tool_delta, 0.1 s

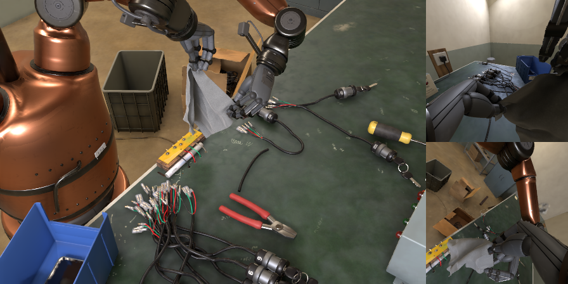R -58 485 745, 0 100 0, 54 0 84, 0, tips 11 34 106, 15 44 106, 3 42 106, -11 38 102. L 10 584 714, -74 67 -9, -13 0 99, 0, tips 10 -33 105, 15 -43 106, 4 -44 106, -11 -39 103. Camera 755, -3 69 72, 100 5 0

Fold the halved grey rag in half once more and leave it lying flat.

R501514505500500516501t503524491i501486494m501493496r500500500 L491512477500484500500t504479492i501512496m500506497r500500500
